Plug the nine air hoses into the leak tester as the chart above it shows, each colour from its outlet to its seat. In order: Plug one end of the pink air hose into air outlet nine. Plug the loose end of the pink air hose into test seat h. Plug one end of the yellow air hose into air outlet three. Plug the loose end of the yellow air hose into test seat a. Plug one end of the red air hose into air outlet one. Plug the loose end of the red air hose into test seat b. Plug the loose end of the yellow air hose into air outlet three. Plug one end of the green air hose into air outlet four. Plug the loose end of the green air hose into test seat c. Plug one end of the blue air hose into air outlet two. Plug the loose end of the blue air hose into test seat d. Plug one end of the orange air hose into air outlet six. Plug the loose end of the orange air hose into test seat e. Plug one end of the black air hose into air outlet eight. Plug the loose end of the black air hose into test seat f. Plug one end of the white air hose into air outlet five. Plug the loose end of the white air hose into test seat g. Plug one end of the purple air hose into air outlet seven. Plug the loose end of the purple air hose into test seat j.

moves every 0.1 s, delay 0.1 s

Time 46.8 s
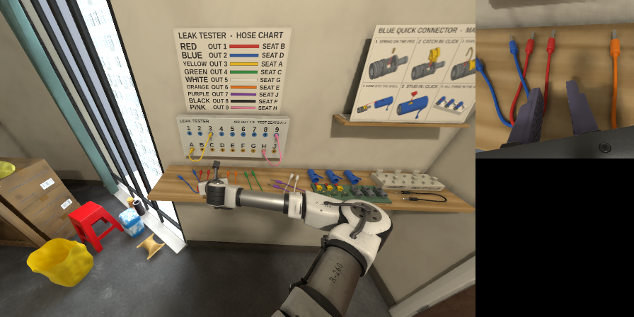C533 R469619389474549583595500530027e568580306

R492504522e490507511
R496500511501500501500
hold
hold
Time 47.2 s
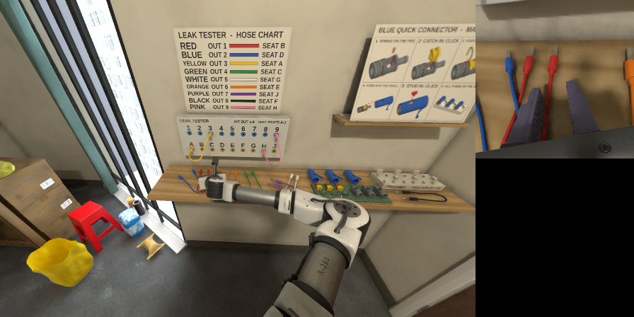C533 R466621399472546584595500531027e563583311

R499499500
R498500502500501500496
R495501511497504499500
R492502521494508499500
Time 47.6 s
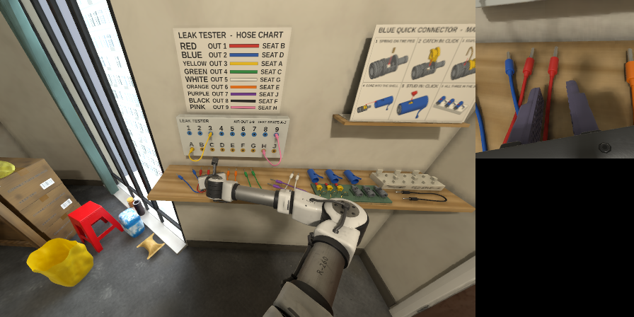C533 R466621400473546585595500530027e563583311

R490503525494509499506
R491505524495508498500
R494506519497505499500e480496516
R496507515
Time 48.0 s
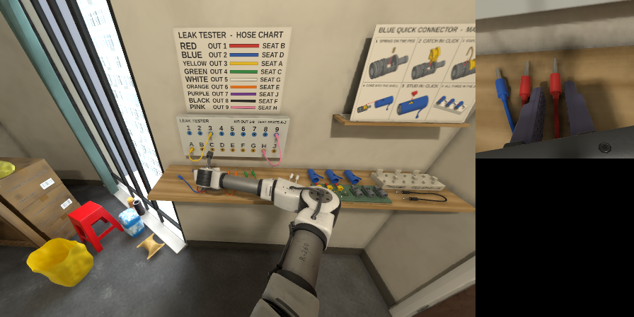C533 R462622411484554583598500518023e552582320

R498508513
R499508511499500500477
R499504506
R499501502
